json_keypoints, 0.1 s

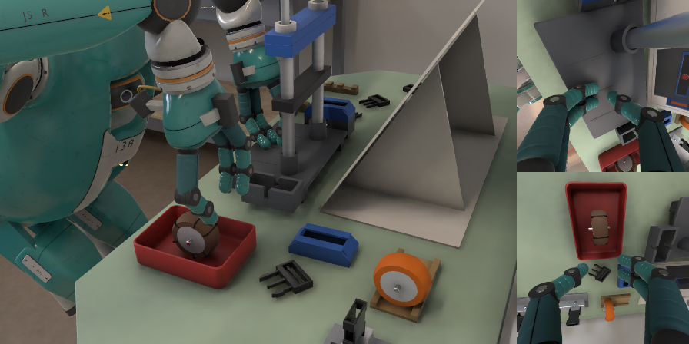R 438 -336 922, 12 10 -99, 16 98 12, 41, tips 0 -29 145, 12 29 147, -12 29 147. L 434 -76 870, 27 -14 -95, 83 -46 31, 11, tips 0 15 145, 12 -14 147, -12 -13 147. Camera 638 -818 1257, -26 82 -51, 96 27 -5
{"right": {"points": [424.6, -348.2, 1040.9, 433.5, -366.4, 918.7, 443.4, -306.5, 925.8], "thumb": [0.0, -29.4, 145.4], "index": [11.5, 28.7, 147.0], "middle": [-11.5, 29.0, 146.6]}, "left": {"points": [401.6, -59.6, 983.9, 447.0, -83.5, 874.3, 421.2, -69.3, 864.9], "thumb": [0.0, 14.6, 145.4], "index": [11.5, -13.5, 146.8], "middle": [-11.5, -13.2, 146.7]}}

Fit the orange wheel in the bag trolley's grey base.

{"right": {"points": [464.2, -351.7, 1037.6, 489.4, -369.9, 918.0, 497.0, -311.7, 925.4], "thumb": [0.0, -28.7, 145.5], "index": [11.5, 28.2, 147.0], "middle": [-11.5, 28.2, 146.6]}, "left": {"points": [402.1, -59.7, 977.0, 450.6, -84.5, 868.4, 418.5, -66.7, 856.8], "thumb": [0.0, 14.7, 144.8], "index": [11.5, -17.2, 148.1], "middle": [-11.5, -25.7, 149.9]}}
